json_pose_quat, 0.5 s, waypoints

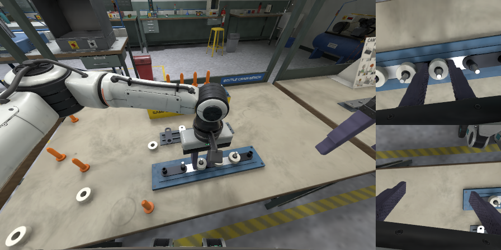R 315 -389 198, 0 0 -100, 0 100 0, 128. L 354 -46 41, 0 0 -100, -21 98 0, 38. Base. Camera 150 0 449, 69 0 -72, 0 -100 0
{"right": {"position": [0.315, -0.389, 0.198], "rotation": [0.000, 0.000, 1.000, 0.000], "gripper": 0.128}, "left": {"position": [0.354, -0.046, 0.041], "rotation": [0.001, 0.104, -0.995, 0.000], "gripper": 0.038}, "base": [0.000, 0.000, 0.000]}

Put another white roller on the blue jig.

{"left": {"position": [0.354, -0.047, 0.043], "rotation": [0.001, 0.103, -0.995, 0.001], "gripper": 0.051}}
